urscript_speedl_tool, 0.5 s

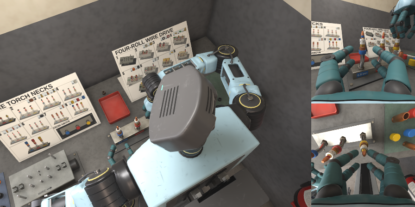R -21 903 474, 0 100 0, 94 0 33, 18, tips 18 -17 131, 19 17 131, -19 17 131, -19 -17 131. L -173 959 336, -11 -22 97, 99 0 11, 42, tips 19 29 131, 19 -30 132, -19 -29 131, -19 29 131. Base. Camera 1079, -2 86 50, 100 2 0

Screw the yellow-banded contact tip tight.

speedl(in_tool([0.011, 0.030, 0.000, -0.01, 0.00, -1.65]), a=5) # right
rq_move(213) # right
set_thumb([0.000, 0.000, 0.000]) # right
set_index([0.000, 0.000, 0.000]) # right
set_middle([0.000, 0.000, 0.000]) # right
set_ring([0.000, 0.000, 0.000]) # right
speedl(in_tool([0.000, 0.000, 0.000, 0.00, 0.00, 0.00]), a=5) # left
rq_move(159) # left
set_thumb([0.000, 0.000, 0.000]) # left
set_index([0.000, 0.000, 0.000]) # left
set_middle([0.000, 0.000, 0.000]) # left
set_ring([0.000, 0.000, 0.000]) # left
set_base([0.000, 0.000, 0.000])
